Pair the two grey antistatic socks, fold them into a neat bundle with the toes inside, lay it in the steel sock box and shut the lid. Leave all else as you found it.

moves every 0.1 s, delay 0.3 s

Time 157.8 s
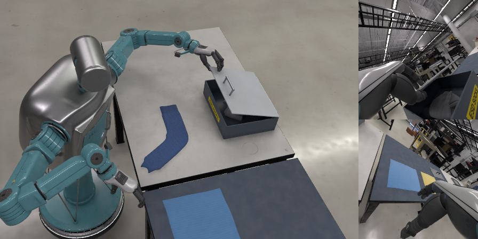C548 R478809430501600499592499460093t515493624i522601625m504601625e395777401 L567807599551568448432569524016t515469624i521438625m504438625e464813657

L497511499503501496500t500498500
L497511499503501496500
L498511499502501496500
L498510499502501497500
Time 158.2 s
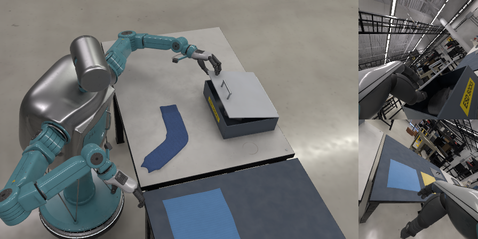C548 R478809430501600499592499460093t515493624i522601625m504601625e395777401 L565812598555566450437573527017t515469624i521438625m504438625e461816657

L498509499502501497500t500498500
L499506499
L500503499t501497500
hold
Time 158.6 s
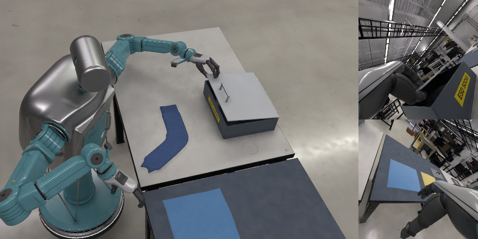C548 R478809430501600499592499460093t515493624i522601625m504601625e395777401 L564816598558565451442575530016t515469625i521438625m504438625e459820656

hold
L499500500t501496499
L498500501
L497500502
L495499503t501497499
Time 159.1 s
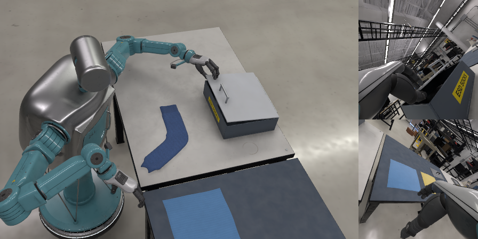C548 R478809430501600499592499460093t515493624i522601625m504601625e395777401 L564818598559564451443576531017t514470625i521438625m504438625e458822655

L494499503
L494500503
L494500504t501499500
L493501504
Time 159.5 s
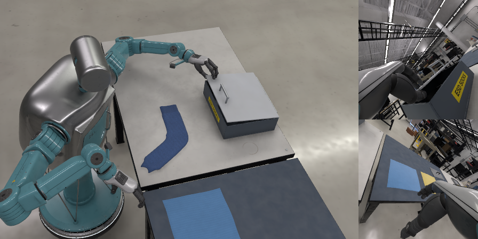C548 R478809430501600499592499460093t515493624i522601625m504601625e395777401 L563818598559564451443576531015t515467624i521438625m504438625e457823655

L493501504
L493500504t501499500
L493500504e492502500
L493500504e491502500
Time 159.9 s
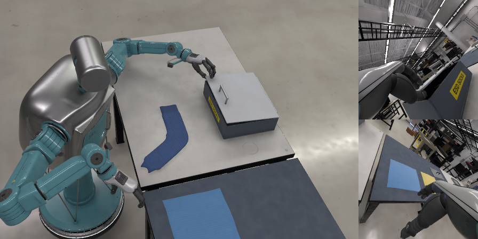C548 R478810430501600499592499460093t515493624i522601625m504601625e395777401 L560818600559564451443576531015t515468624i521438625m504438625e454825654

L493500504t500499499e493502499
L493500504
L494501503
L495501504t500501500
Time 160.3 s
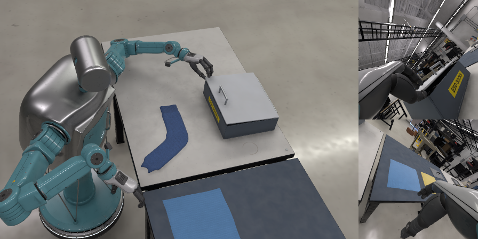C548 R478809430501600499592499460093t515493624i522601625m504601625e395777401 L557818602559564451443576531016t515468625i521438625m504438625e451826654

L495501503
L495500503
L496500502
L497500502
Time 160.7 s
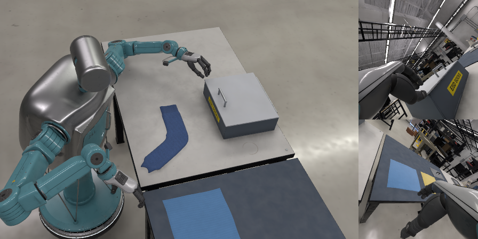C548 R478810430501600499592499460093t515493624i522601625m504601625e395777401 L555818603559564451443576531015t516467624i521438625m504438625e448828653

hold
hold
hold
L497498502t500503500i500498500m500497500
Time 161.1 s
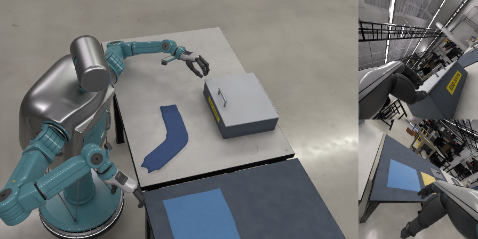C548 R478810430501600499592499460093t515493624i522601625m504601625e395777401 L553818604559564451443576531015t516468624i521438625m504438625e446829653

L494495504t500504500i500497500m500496500
L491493505t500507500i500494500m500494500
L489491506t500503500i500497500m500497500
L487489507t500507500i500493500m500493500
L486488508t500503500i500497500m500497500
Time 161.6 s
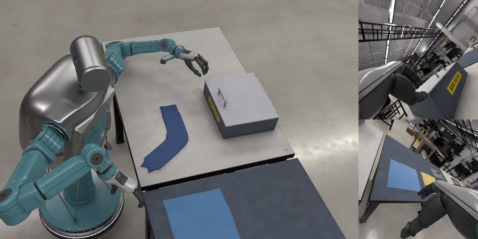C548 R478809430501600499592499460093t515493624i522601625m504601625e395777401 L551817605559564451443576531021t515471624i521436625m504435625e445829652

L486488509t500508500i500492500m500493500
L485488510t500503500i500498500m500498500
L485487510t500507500i500493500m500493500
L485486510t500503500i500498500m500498500e490497500
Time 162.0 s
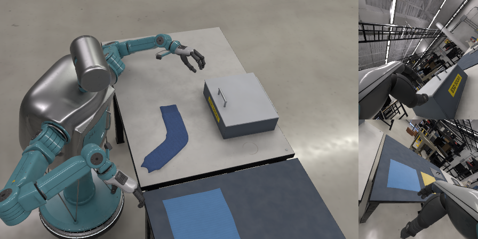C548 R478809430501600499592499460093t515493624i522601625m504601625e395777401 L547813608559564451443576531032t515476624i521430625m504429625e441830652

L485486511t500508500i500493500m500493500
L485487512t500502500i500498500m500498500
L487487511t500507500i500493500m500493500
L488487509t500502500i500498500m500498500
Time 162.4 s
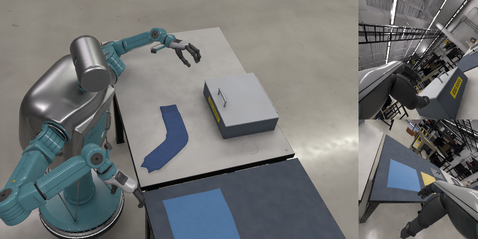C548 R478809430501600499592499460093t515493624i522601625m504601625e395777401 L540808612559564451443576531043t515482624i521424625m504424625e437830651

L489487508t500507500i500493500m500493500
L490488507t500502500i500499500m500499500
L492490506t500507500i500494500m500493500
L494492505t500510500i500490500m500490500
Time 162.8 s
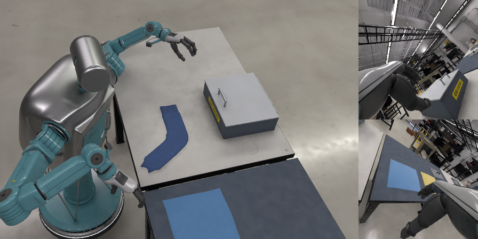C548 R478810430501600499592499460093t515493624i522601625m504601625e395777401 L534801617559564451443576531054t515488624i521418625m504419625e434830651

L496495503t500515500i500487500m500484500
Lt500517499i500483499m500483500
Lt500514499i500487499m500487500
hold
